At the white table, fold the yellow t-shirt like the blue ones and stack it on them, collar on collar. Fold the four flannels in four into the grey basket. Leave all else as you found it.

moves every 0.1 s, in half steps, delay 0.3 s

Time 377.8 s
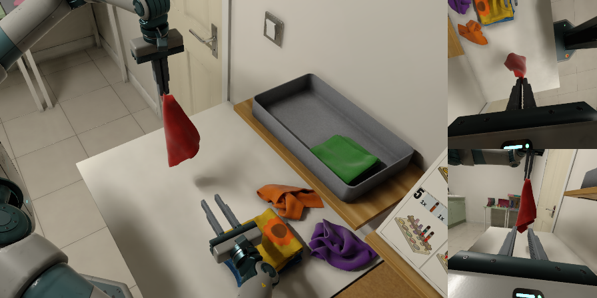C547 R480723410453504588588499547030e479680283 L446677470500600500412501453005e380623522

hold
hold
hold
hold
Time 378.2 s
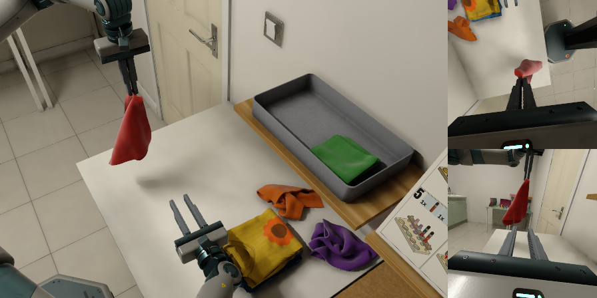C547 R468723410453504588588499547030e467680284 L434677470500600500412500453005e369623521

hold
hold
hold
hold
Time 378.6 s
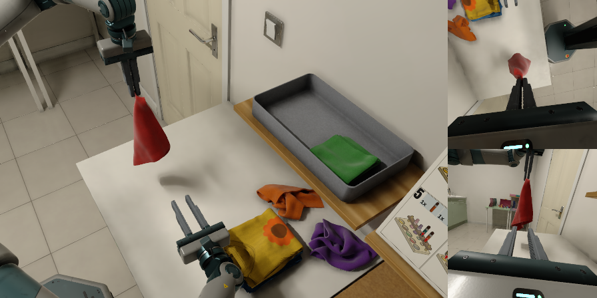C547 R469724410453503588588500547030e467680283 L436677469500600500412500453005e369623521

hold
hold
hold
hold
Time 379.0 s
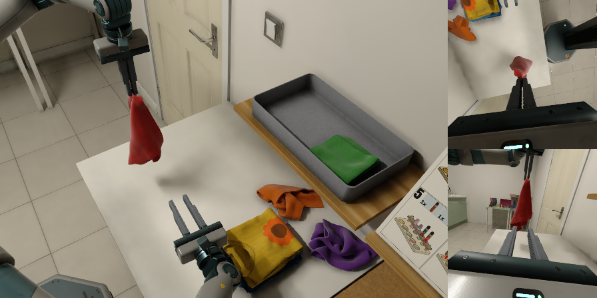C547 R469723410453503588588500547030e467680283 L435677470500600500412500453005e369623521

hold
hold
hold
hold
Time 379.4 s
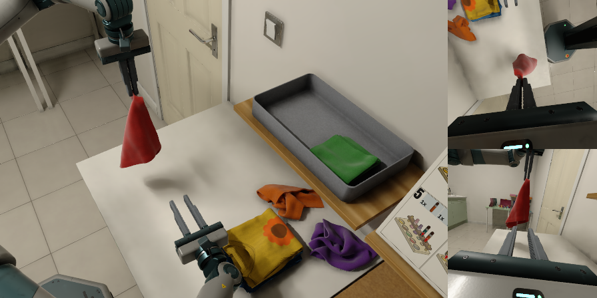C547 R469723410453503588588500547030e467680283 L435677469500600500412500453005e369623521

hold
hold
hold
hold
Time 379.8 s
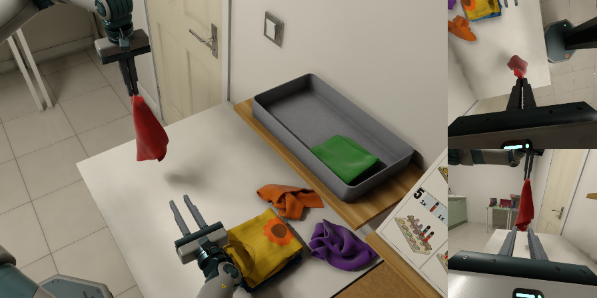C547 R469723410453503588588500547030e467680283 L435677470500600500412500453005e369623521

hold
hold
hold
hold
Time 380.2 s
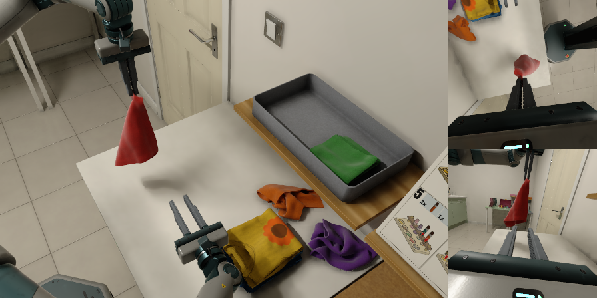C547 R469723410453503588588500547030e467680283 L435677470500600500412500453005e369623521

hold
hold
hold
hold
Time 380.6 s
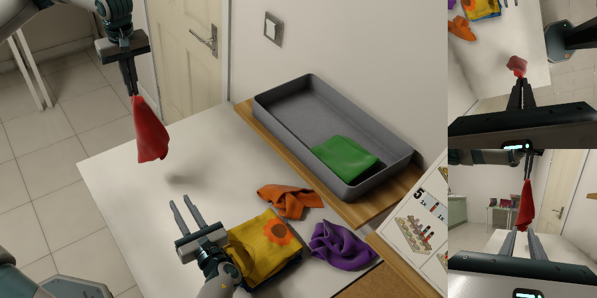C547 R469723410453503588588500547030e467680283 L435677470500600500412500453005e369623521

hold
hold
hold
hold
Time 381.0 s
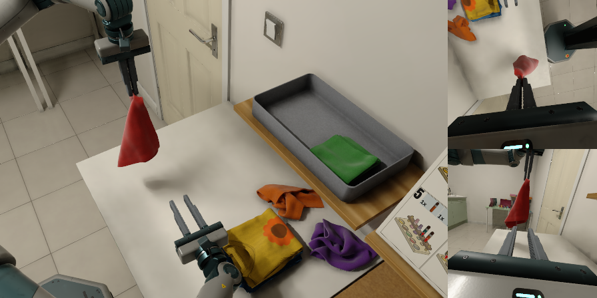C547 R469723410453503588588500547030e467680283 L435677470500600500412500453005e369623521

hold
hold
hold
hold
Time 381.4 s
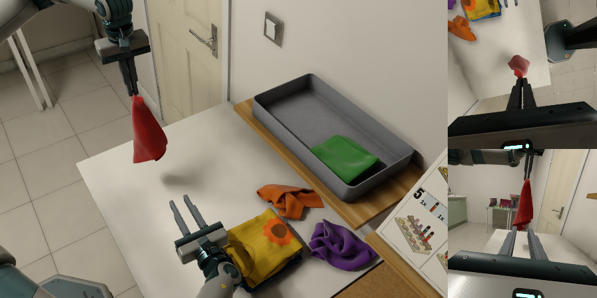C547 R469723410453503588588500547030e467680283 L435677470500600500412500453005e369623521

hold
hold
hold
hold
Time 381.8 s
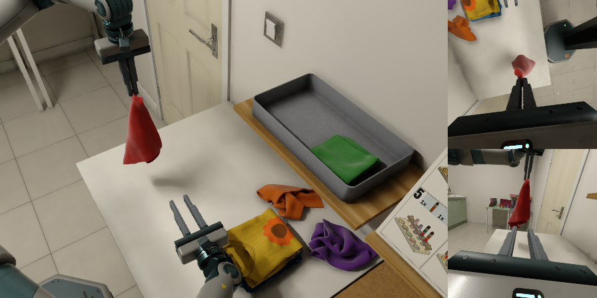C547 R469723410453503588588500547030e467680283 L435677470500600500412500453005e369623521

hold
hold
hold
hold
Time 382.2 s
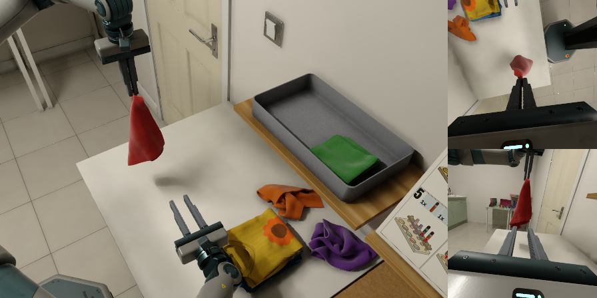C547 R469723410453503588588500547030e467680283 L435677470500600500412500453005e369623521

hold
hold
hold
hold
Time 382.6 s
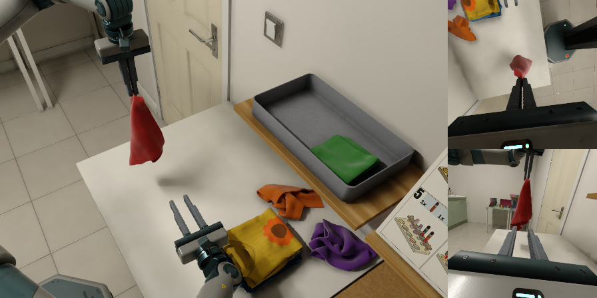C547 R469723410453503588588500547030e467680283 L435677470500600500412500453005e369623521

hold
hold
hold
hold
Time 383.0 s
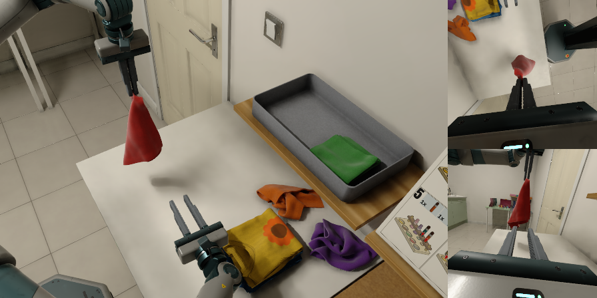C547 R469723410453503588588500547030e467680283 L435677470500600500412500453005e369623521

hold
hold
hold
hold
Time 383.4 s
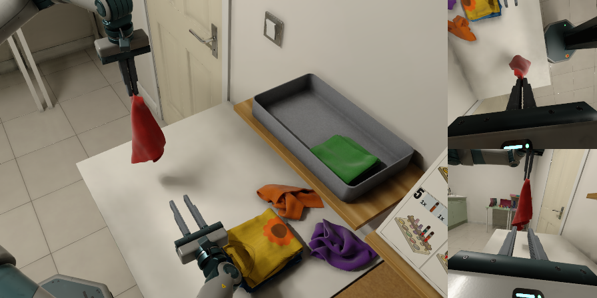C547 R469723410453503588588500547030e467680283 L435677470500600500412500453005e369623521

hold
hold
hold
hold
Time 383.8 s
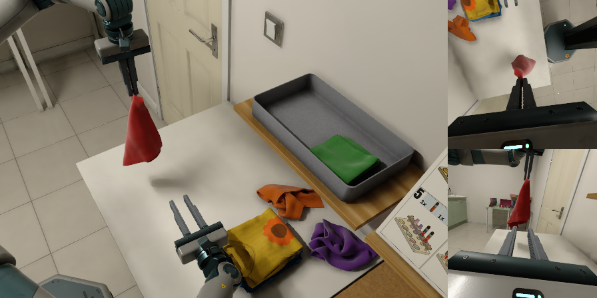C547 R469723410453503588588500547030e467680283 L435677470500600500412500453005e369623521

hold
hold
hold
hold
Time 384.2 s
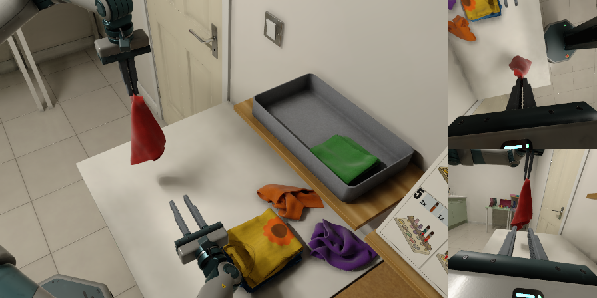C547 R469723410453503588588500547030e467680283 L435677470500600500412500453005e369623521

hold
hold
hold
hold
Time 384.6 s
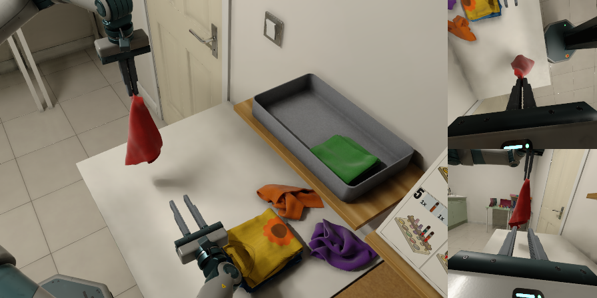C547 R469723410453503588588500547030e467680283 L435677470500600500412500453005e369623521

hold
hold
hold
hold
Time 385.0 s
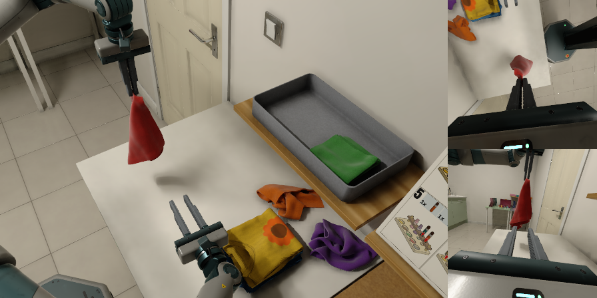C547 R469723410453503588588500547030e467680283 L435677470500600500412500453005e369623521

hold
hold
hold
hold
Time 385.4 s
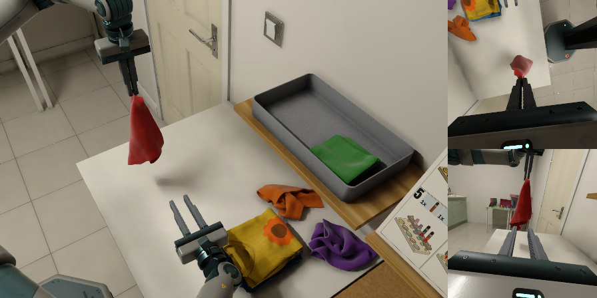C547 R469723410453503588588500547030e467680283 L435677470500600500412500453005e369623521

hold
hold
hold
hold
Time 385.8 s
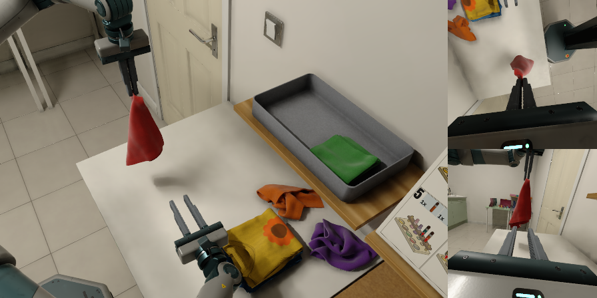C547 R469723410453503588588500547030e467680283 L435677470500600500412500453005e369623521

hold
hold
hold
hold
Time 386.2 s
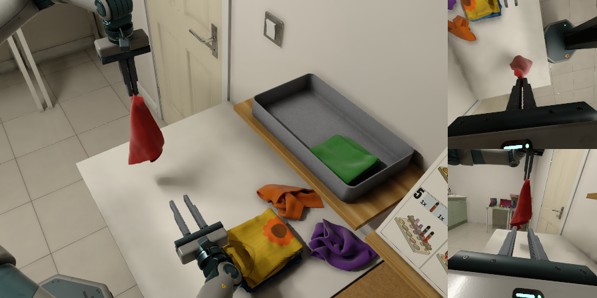C547 R469723410453503588588500547030e467680283 L435677470500600500412500453005e369623521

hold
hold
hold
hold
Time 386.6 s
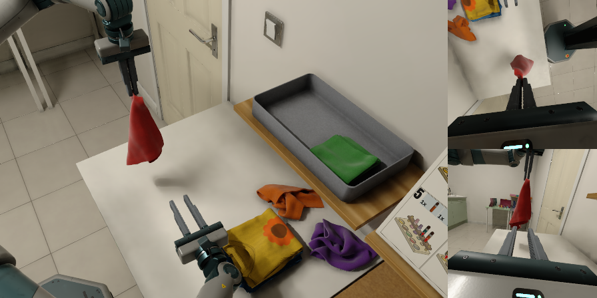C547 R469723410453503588588500547030e467680283 L435677470500600500412500453005e369623521

hold
hold
hold
hold
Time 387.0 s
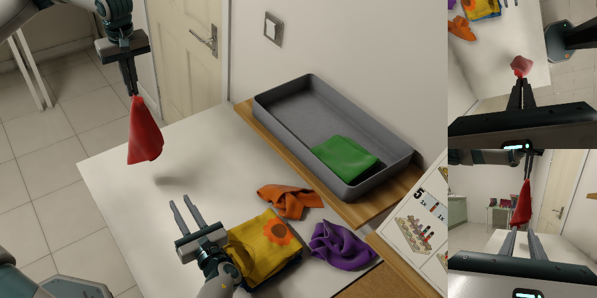C547 R469723410453503588588500547030e467680283 L435677470500600500412500453005e369623521

hold
hold
hold
hold
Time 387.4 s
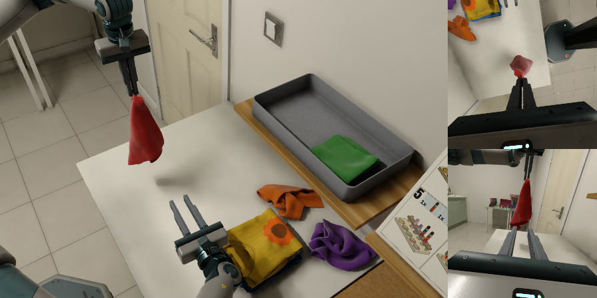C547 R469723410453503588588500547030e467680283 L435677470500600500412500453005e369623521

hold
hold
hold
hold
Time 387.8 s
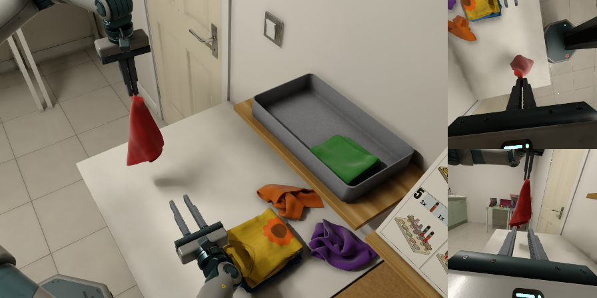C547 R469723410453503588588500547030e467680283 L435677470500600500412500453005e369623521

hold
hold
hold
hold
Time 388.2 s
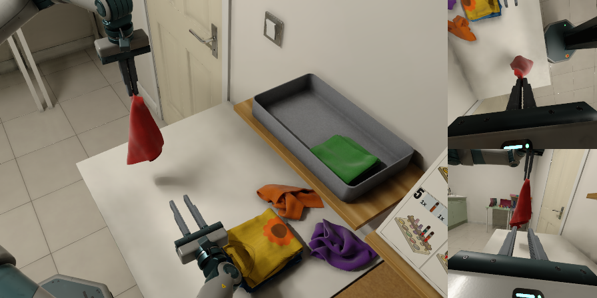C547 R469723410453503588588500547030e467680283 L435677470500600500412500453005e369623521

hold
hold
hold
hold
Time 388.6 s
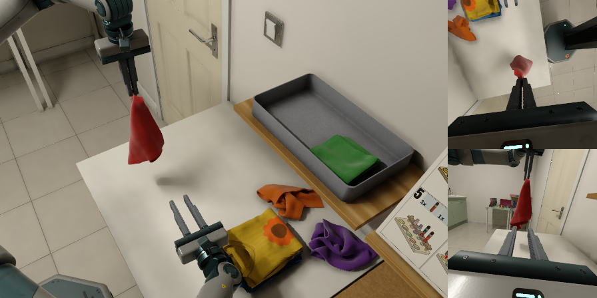C547 R469723410453503588588500547030e467680283 L435677470500600500412500453005e369623521

hold
hold
hold
hold
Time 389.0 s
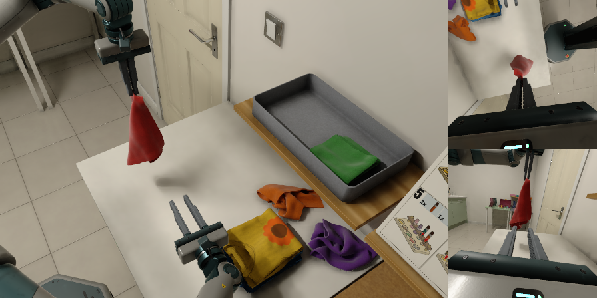C547 R469723410453503588588500547030e467680283 L435677470500600500412500453005e369623521

hold
hold
hold
hold
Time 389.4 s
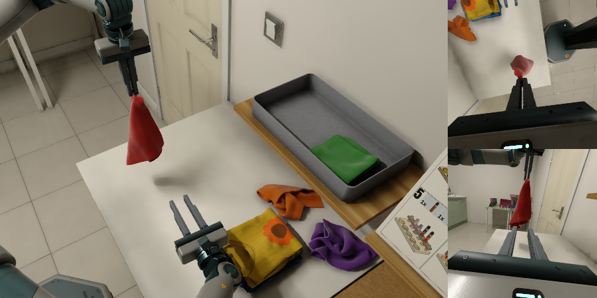C547 R469723410453503588588500547030e467680283 L435677470500600500412500453005e369623521

hold
hold
hold
hold
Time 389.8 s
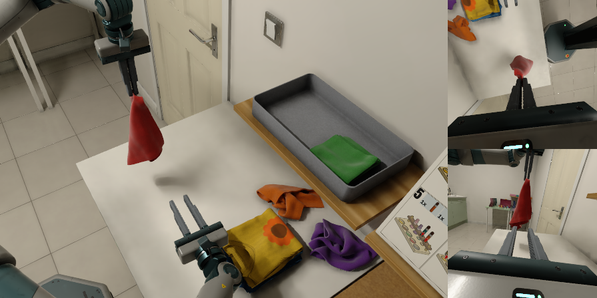C547 R469723410453503588588500547030e467680283 L435677470500600500412500453005e369623521

hold
hold
hold
R495498503 L498498501500506500500
R491498506500498500500 L498498501500514500500
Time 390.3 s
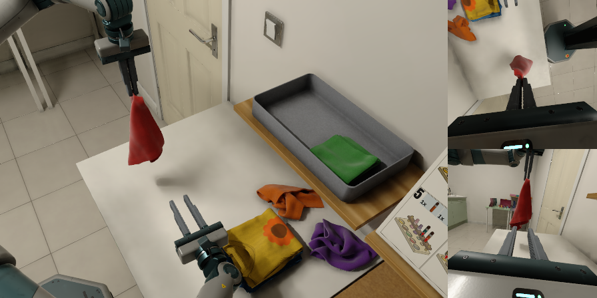C547 R469723410453503588588500547030e467680283 L435677470500600500412500453005e369623521

R490498511 L499498498500520500500
R489498511500496500500 L499498498500524500500
R489498513500496500500 L500500500500526500500
R487498512500496500500 L500500500500530500500
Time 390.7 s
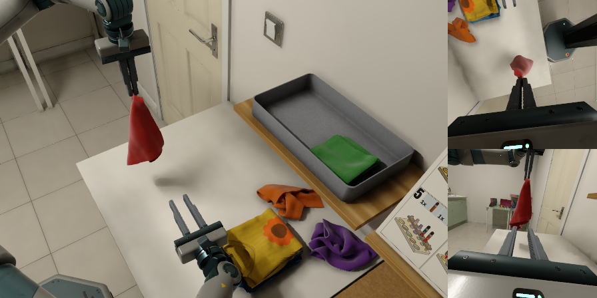C547 R468723411453503588588500547030e467680284 L435677469500600500409500458005e369624521

R487500514500496500500 L500500500500532500500
R485500514499496498500 L501498498500534500500
R486500516499494498500 L501498498500534500500
R484498517 L501498498500536500500
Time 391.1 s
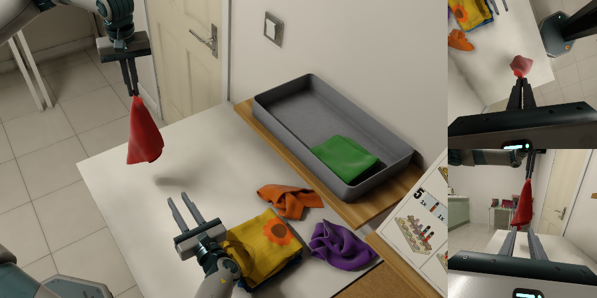C547 R466724413450503587587500550030e468681286 L436677469500600501403500476005e370625520

R484498519500494500500 L500498500500538500500
R484498519500494500503 L500498500500540500500
R482500519500494500500 L501498498500542500500
R482500519500494500497 L501498498500544500500
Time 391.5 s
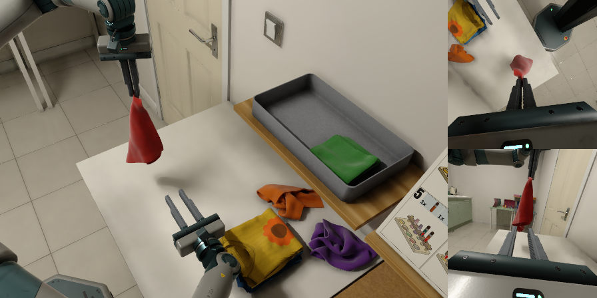C547 R464724416448503585585500552030e469682288 L437677469500600501400500497005e371626520

R482500519 L503498497499544498500
R483500521500494500500 L501498498499546498500
R481498522500494500500 L501498498500546500500e507504496
R479498522500494500500 L501498498500548500500e503490495
